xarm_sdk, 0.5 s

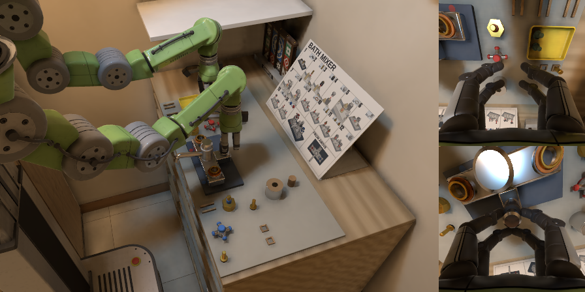R 563 47 91, 0 0 -100, 28 96 0, 25, tips 18 -20 146, 18 21 146, -18 6 142, -18 -6 142. L 563 265 125, 0 0 -100, 0 100 0, 27, tips 19 22 146, 18 -22 147, -18 -21 146, -18 21 146. Base. Camera 280 -682 896, 22 66 -72, 95 -32 0
right.set_servo_cartesian([563.0, 47.3, 90.9, -180.0, 0.0, 163.8])
right.set_gripper_position(166)
right.move_thumb(18.2, -19.7, 146.0)
right.move_index(18.4, 21.0, 146.0)
right.move_middle(-18.4, 5.6, 141.9)
right.move_ring(-18.4, -6.2, 141.7)
left.set_servo_cartesian([563.3, 264.8, 124.7, -180.0, -0.1, -179.9])
left.set_gripper_position(184)
left.move_thumb(18.7, 21.7, 146.4)
left.move_index(18.4, -21.6, 146.9)
left.move_middle(-18.4, -20.9, 146.5)
left.move_ring(-18.4, 21.2, 146.4)
base.move(0.0, 0.0, 0.0)

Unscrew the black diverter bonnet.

right.set_servo_cartesian([558.3, 65.2, 92.6, -179.8, -0.1, 225.5])
right.set_gripper_position(68)
right.move_thumb(18.2, -13.2, 144.4)
right.move_index(18.4, 11.2, 143.4)
right.move_middle(-18.4, 9.2, 143.6)
right.move_ring(-18.4, -8.8, 143.5)
left.set_servo_cartesian([563.2, 265.0, 124.7, -180.0, -0.1, -179.9])
left.set_gripper_position(182)
left.move_thumb(18.7, 21.8, 146.4)
left.move_index(18.4, -21.7, 147.1)
left.move_middle(-18.4, -20.3, 146.5)
left.move_ring(-18.4, 20.8, 146.6)
base.move(0.0, 0.1, 0.0)
